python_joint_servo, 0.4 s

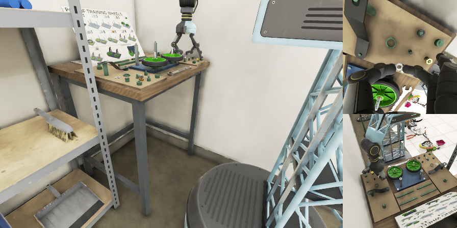R joints 7 50 -38 108 47 39 88, 573 -372 851, -1 -1 -100, -95 -32 1, 14, tips 0 -21 158, 30 101 174, 0 16 160, -30 102 173. Torso joints 530. Base. Camera 146 586 1012, 40 -78 -49, -88 -48 3
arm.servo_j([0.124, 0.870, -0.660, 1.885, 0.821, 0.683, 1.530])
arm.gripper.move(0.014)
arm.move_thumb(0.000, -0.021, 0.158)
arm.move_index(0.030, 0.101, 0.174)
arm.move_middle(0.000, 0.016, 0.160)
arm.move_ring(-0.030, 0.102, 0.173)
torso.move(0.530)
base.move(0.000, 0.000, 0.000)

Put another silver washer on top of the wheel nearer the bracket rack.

arm.servo_j([0.115, 0.836, -0.660, 1.892, 0.779, 0.691, 1.473])
arm.gripper.move(0.000)
arm.move_thumb(0.000, -0.019, 0.157)
arm.move_index(0.030, 0.100, 0.174)
arm.move_middle(0.000, 0.012, 0.158)
arm.move_ring(-0.030, 0.101, 0.174)
